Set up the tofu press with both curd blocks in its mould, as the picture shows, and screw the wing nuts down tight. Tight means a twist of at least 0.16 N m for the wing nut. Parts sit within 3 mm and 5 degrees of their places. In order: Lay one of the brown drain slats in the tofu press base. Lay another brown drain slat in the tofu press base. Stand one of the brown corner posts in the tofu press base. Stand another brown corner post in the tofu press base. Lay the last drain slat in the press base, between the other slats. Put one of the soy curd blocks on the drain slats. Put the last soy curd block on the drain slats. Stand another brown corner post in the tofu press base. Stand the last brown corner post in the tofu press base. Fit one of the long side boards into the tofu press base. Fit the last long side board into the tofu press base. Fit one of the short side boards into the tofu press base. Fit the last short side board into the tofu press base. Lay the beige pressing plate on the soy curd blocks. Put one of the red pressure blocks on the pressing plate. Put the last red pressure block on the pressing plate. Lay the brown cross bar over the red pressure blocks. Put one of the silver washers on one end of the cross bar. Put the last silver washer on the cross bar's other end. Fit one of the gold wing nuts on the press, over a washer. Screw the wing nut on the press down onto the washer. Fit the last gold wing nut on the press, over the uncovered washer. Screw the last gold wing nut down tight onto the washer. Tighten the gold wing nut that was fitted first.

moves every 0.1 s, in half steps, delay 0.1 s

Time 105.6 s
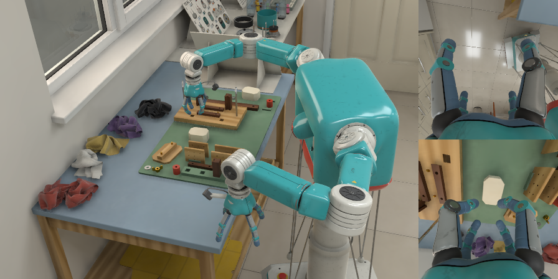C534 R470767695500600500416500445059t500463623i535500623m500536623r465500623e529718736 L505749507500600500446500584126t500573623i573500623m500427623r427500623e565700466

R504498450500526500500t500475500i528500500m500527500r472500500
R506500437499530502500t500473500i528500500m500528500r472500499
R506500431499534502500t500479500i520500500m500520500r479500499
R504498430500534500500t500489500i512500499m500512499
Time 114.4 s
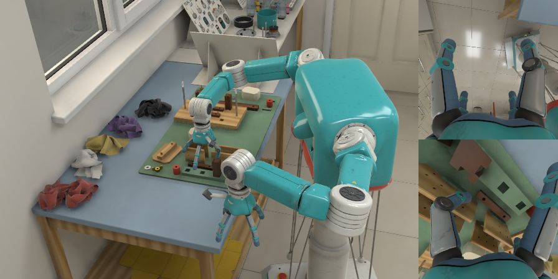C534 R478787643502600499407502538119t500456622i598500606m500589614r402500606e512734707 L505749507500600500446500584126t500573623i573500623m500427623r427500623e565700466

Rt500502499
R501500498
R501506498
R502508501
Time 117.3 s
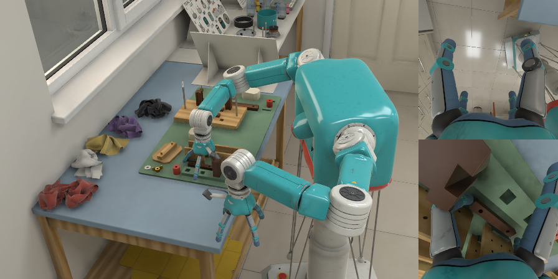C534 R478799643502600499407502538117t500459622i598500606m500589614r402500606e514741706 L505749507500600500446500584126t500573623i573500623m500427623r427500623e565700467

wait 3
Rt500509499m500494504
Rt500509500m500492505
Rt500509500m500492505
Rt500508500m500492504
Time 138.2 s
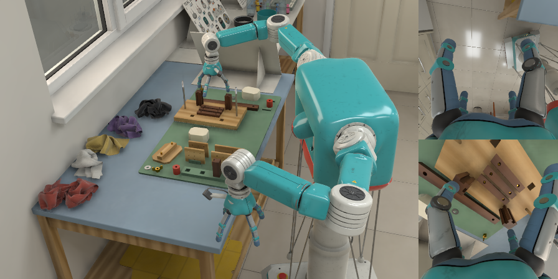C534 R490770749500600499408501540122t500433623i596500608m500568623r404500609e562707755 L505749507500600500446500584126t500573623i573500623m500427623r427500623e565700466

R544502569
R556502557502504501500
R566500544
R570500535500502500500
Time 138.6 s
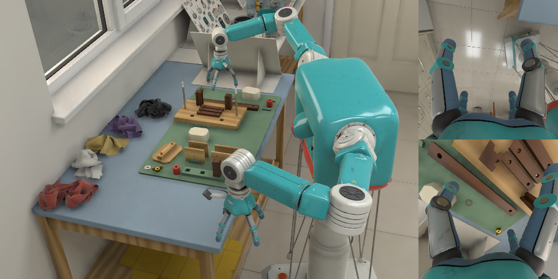C534 R502771762500600500410500543122t500433623i596500608m500568623r404500609e572699755 L505749507500600500446500584126t500573623i573500623m500427623r427500623e565700466

R570504530500504500500
R572506529
R573506527500502500500
R576506526500504500500
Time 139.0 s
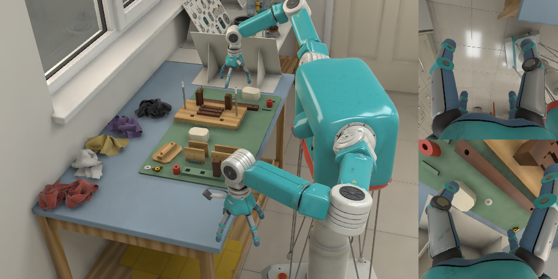C534 R517773769500600500411500545122t500433623i596500608m500568623r404500609e580686752 L505749507500600500446500584126t500573623i573500623m500427623r427500623e565700466

R575506528
R563512525501502498500
R550522520501502498500
R528528512500502500500
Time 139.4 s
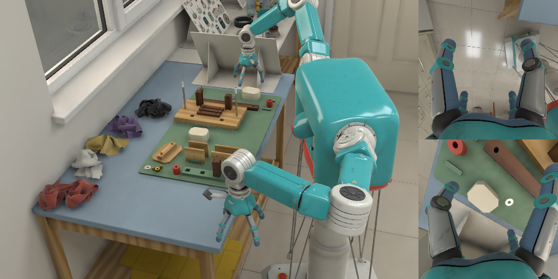C534 R531776774500600500412500547122t500433623i596500608m500568623r404500609e583680749 L505749507500600500446500584126t500573623i573500623m500427623r427500623e565700466

R511526505
R502516501500502500500
hold
hold
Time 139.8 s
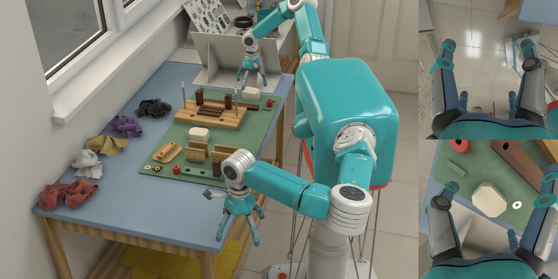C534 R532781775500600500412500548122t500433623i596500608m500568623r404500609e583681750 L505749507500600500446500584126t500573623i573500623m500427623r427500623e565700466

R502496501
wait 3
Rt500499500i497500503m500501500r503500502
Rt500497500i490500508m500502500r510500508
Rt500496500i482500512m500504500r517500512
Rt500496500i480500512m500504500r519500512
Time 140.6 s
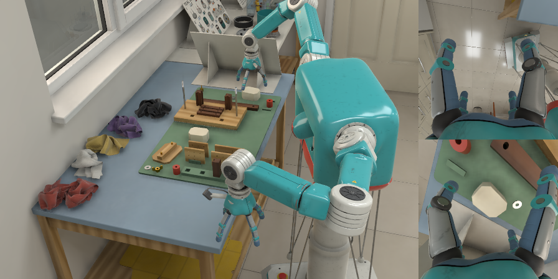C534 R532781775500600500412500548126t500430623i588500615m500570623r412500615e583681750 L505749507500600500446500584126t500573623i573500623m500427623r427500623e565700466

Ri485500508r515500508
hold
hold
hold
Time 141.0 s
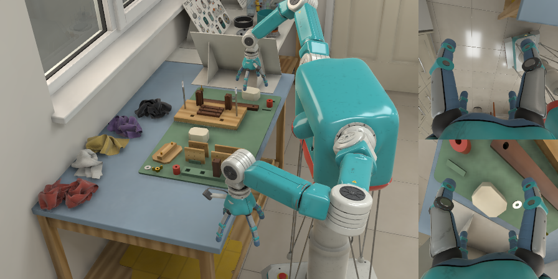C534 R532781775500600500412500548126t500427623i573500623m500573623r427500623e583681750 L505749507500600500446500584126t500573623i573500623m500427623r427500623e565700466

R498502499t500505500i495500500m500496500r505500500
R496508498t500512500i487500500m500488500r513500500
R494510499t500511500i488500500r512500500
R492510499t500509500i489500500m500490500r511500500
R496514498t500506500i495500500m500496500r504500500
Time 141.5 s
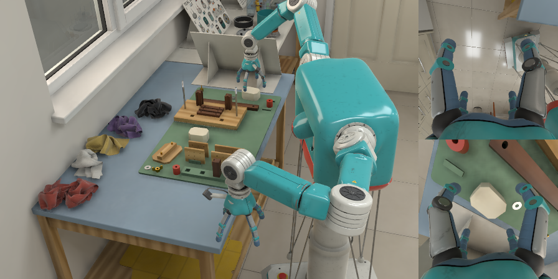C534 R531783774500600500412500548110t500439623i561500623m500562624r439500623e582684751 L505749507500600500446500584126t500573623i573500623m500427623r427500623e565700466

R500516500i497500500m500496500r503500500
R502518501t500497501i494500501m500495501r506500501
R500518500t500497500i499500500m500498500r501500500
R500518500t500499500i496500500m500497500r504500500
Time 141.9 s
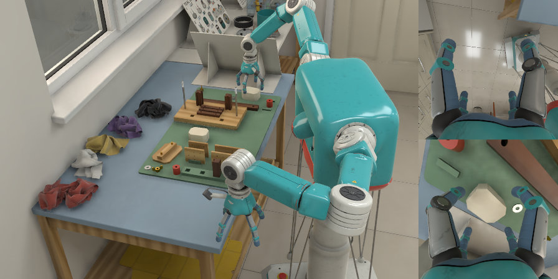C534 R531787774500600500412500548102t500441624i556500624m500557624r444500624e581687752 L505749507500600500446500584126t500573623i573500623m500427623r427500623e565700466

R501516498t500509500i488500500m500489500r512500500
R500516500t500503500i498500500m500499500r502500500
R499516502t500501499i505500499m500503499r496500499
R502516501
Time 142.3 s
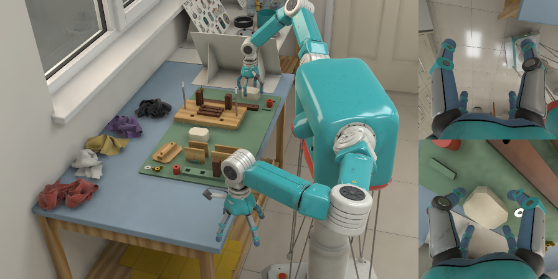C534 R530791774500600500412500548093t500445624i550500624m500551624r450500624e580690753 L505749507500600500446500584126t500573623i573500623m500427623r427500623e565700466

R503514499
R503508499i502500500r497500500
Rm500501500
R500498500
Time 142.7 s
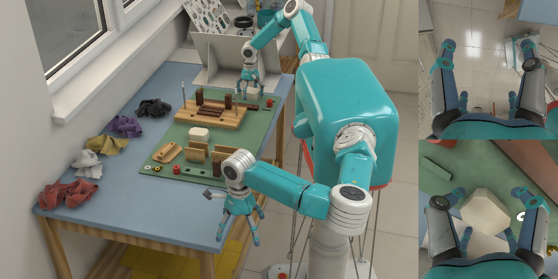C534 R531794774500600500412500548099t500444623i557500623m500556623r444500623e579691754 L505749507500600500446500584126t500573623i573500623m500427623r427500623e565700466

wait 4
Rt500509500i491500500m500491500r509500500
Rt500513500i488500500m500488500r512500500
Ri488500500m500488500r512500500
Ri488500500m500488500r512500500
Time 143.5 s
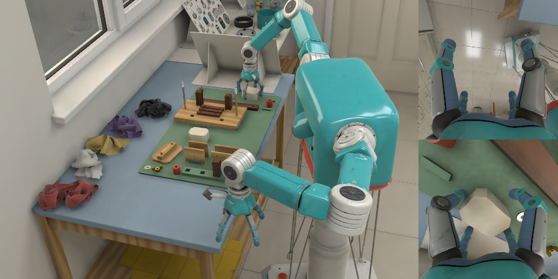C534 R530795774500600500412500548082t500453623i548500623m500548623r451500623e579691754 L505749507500600500446500584126t500573623i573500623m500427623r427500623e565700466

Rt500491500i488500500m500488500r512500500
Ri488500500m500501500r512500500
Ri488500500r512500500
Rt500503500i499500500m500498500r501500500
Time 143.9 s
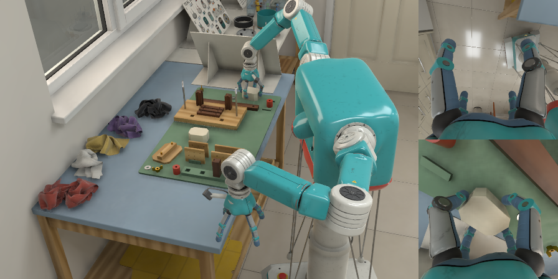C534 R530795774500600500412500548082t500447623i535500623m500542623r464500623e579691754 L505749507500600500446500584126t500573623i573500623m500427623r427500623e565700466

Rt500509500i496500499m500490499r504500499
Rt500513500i491500497m500483498r510500497
Rt500511499i488500496m500485497r512500496
Ri489500497
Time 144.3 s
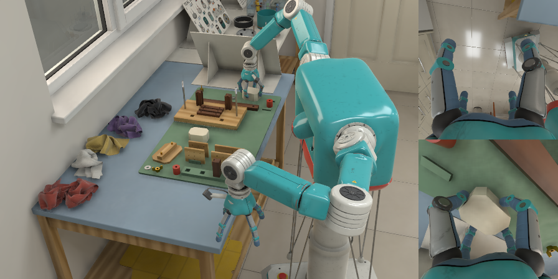C534 R530795774500600500412500548075t500451623i533500623m500539623r466500623e579691754 L505749507500600500446500584126t500573623i573500623m500427623r427500623e565700466

Rr511500497
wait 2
R500488500
R499480502
R500476500
R501478498
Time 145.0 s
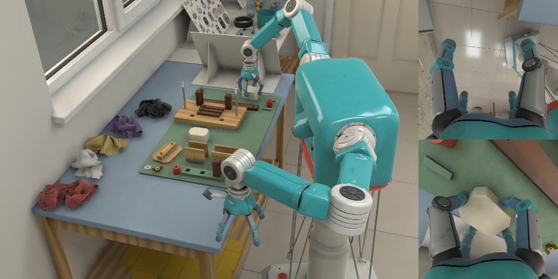C534 R530792774500600500412500548075t500451623i533500623m500539623r466500623e580690753 L505749507500600500446500584126t500573623i573500623m500427623r427500623e565700466

R501478498
R501480498
R502486501
R502492501
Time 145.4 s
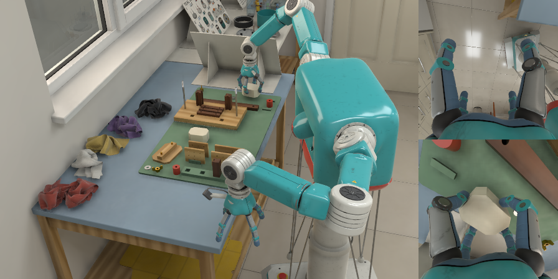C534 R530789774500600500412500548075t500451623i533500623m500539623r466500623e580687753 L505749507500600500446500584126t500573623i573500623m500427623r427500623e565700466

hold
hold
R500488500
R500480500
R500470500
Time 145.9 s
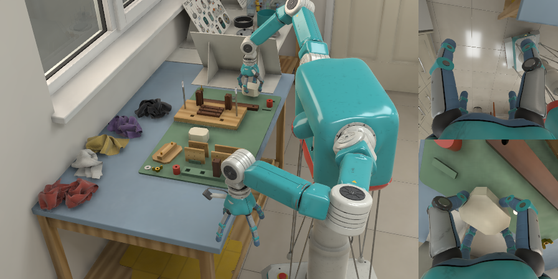C534 R530787774500600500412500548075t500451623i533500623m500539623r466500623e581686752 L505749507500600500446500584126t500573623i573500623m500427623r427500623e565700466

R503464499
R503458499
R501454498
R500452500500496500500
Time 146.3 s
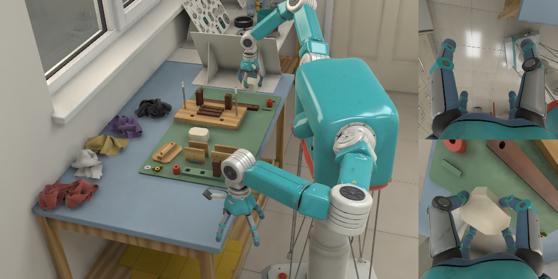C534 R530779774500600500412500548075t500451623i533500623m500539623r466500623e583681750 L505749507500600500446500584126t500573623i573500623m500427623r427500623e565700466

R500454500500488500500
R498454499500478500500
R494454498500470500500
R488460493500466500500
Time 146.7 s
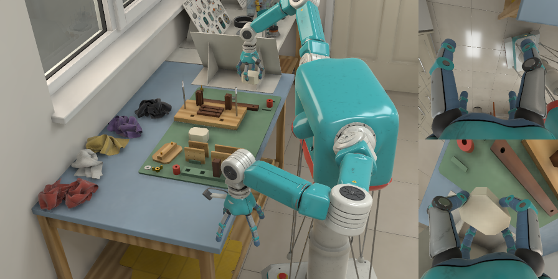C534 R530770774500600500406500534075t500451623i533500623m500539623r466500623e585677748 L505749507500600500446500584126t500573623i573500623m500427623r427500623e565700466

R481466488500464500500
R474478484500464500500
R469486482500464500500
R465492480500464500500
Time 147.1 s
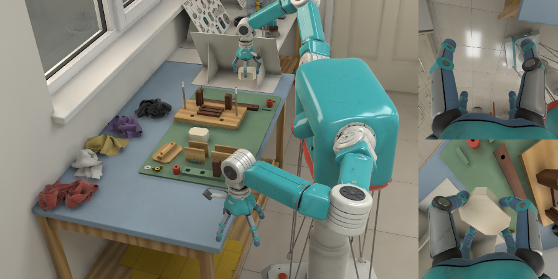C534 R524766771500600500400500507075t500451623i533500623m500539623r466500623e584678748 L505749507500600500446500584126t500573623i573500623m500427623r427500623e565700466

R463496480500464500500
R463496480500464500500
R463496480499466502500
R463496480499466502500
